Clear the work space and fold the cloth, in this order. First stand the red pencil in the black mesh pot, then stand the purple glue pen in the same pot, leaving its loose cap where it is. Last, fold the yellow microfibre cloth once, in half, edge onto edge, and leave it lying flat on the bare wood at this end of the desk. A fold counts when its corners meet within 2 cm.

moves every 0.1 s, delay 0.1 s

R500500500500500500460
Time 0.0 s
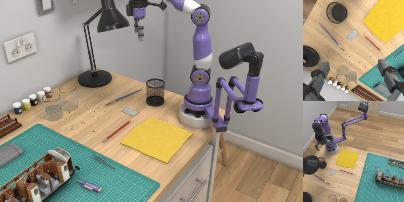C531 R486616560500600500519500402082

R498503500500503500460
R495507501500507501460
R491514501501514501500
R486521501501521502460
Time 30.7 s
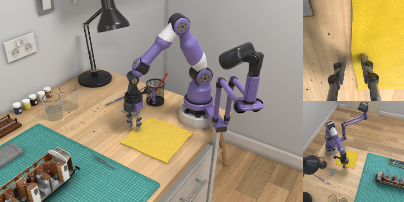C531 R481696527500600500584500446027

R500505500
hold
hold
R500503500500500500473
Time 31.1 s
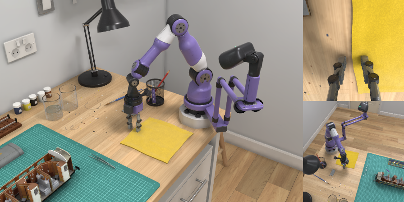C531 R481697527500600500584500446027

hold
hold
hold
hold
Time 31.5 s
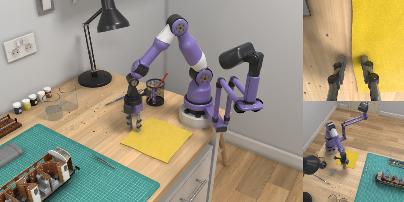C531 R481698527500600499584499446027

hold
hold
hold
hold
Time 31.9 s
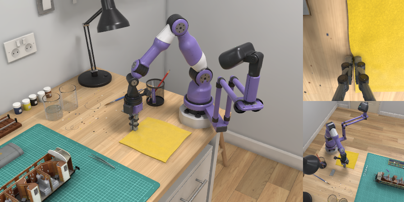C531 R481697527500600499584500446003

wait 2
R502499500501499500500
R505494499
R509488496501499500500
R513482492
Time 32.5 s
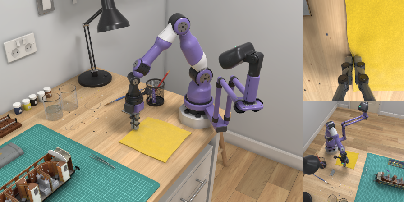C531 R482695527500600500585501447002

R518482489500499499500
R521484487
R523488485
R525492483
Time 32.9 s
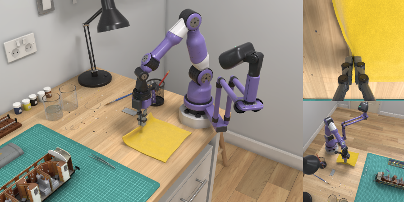C531 R490688522499600501585501448002

R526496483
R527498483
R527500483
R527502483
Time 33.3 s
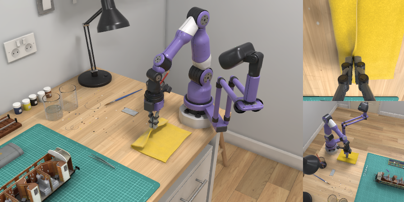C531 R502686514499600501585501448002

R526504483
R526505483
R527507483
R526509483
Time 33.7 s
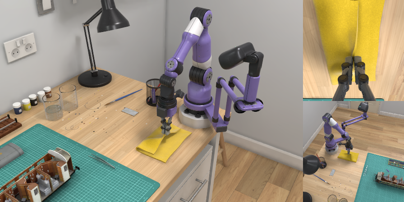C531 R513688507499600501585501448002

R523512485
R520513487
R515511491
R509508494
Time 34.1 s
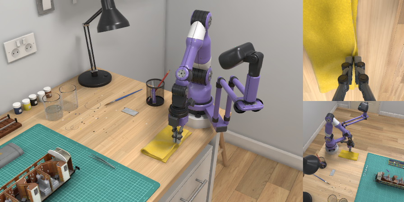C531 R523693501500600501585501448002

R504505497
hold
hold
hold
R500500500500500500528
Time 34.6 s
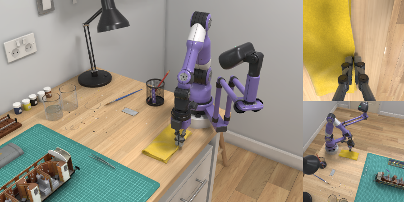C531 R524695500500600501585500448002

hold
hold
hold
hold
hold
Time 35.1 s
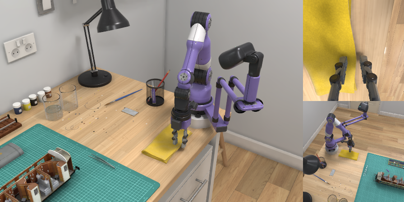C531 R524695500500600501585500448030

R501498500
R501494499
R501486497
R500477495
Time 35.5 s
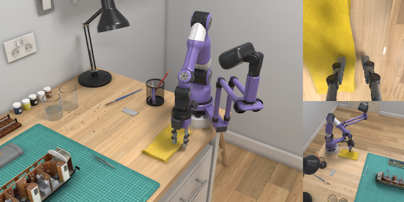C531 R524694500500600501585500448030

R496469494
R489462493
R483457493
R479455493500500500500
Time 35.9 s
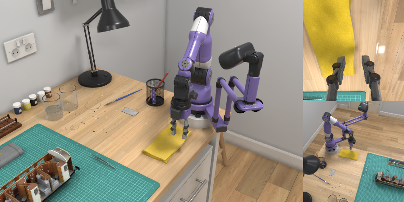C531 R522680497500600500585500448030

R480461495
R486473496
R492485498
R496494499
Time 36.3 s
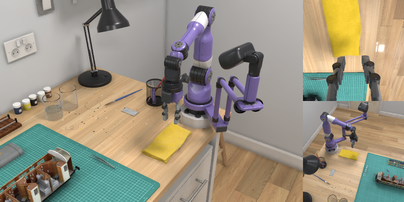C531 R515664495500600500585500448030

hold
hold
hold
hold
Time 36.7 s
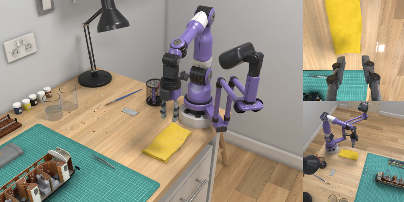C531 R514662495500600500585500448030

hold
hold
hold
hold
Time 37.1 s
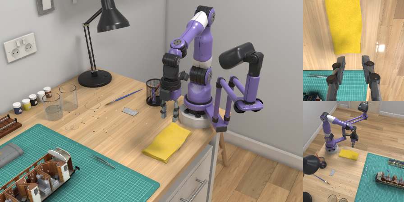C531 R514662495500600500585500448030

hold
hold
hold
hold
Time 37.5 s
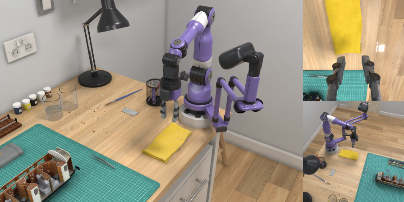C531 R514662495500600500585500448030

done
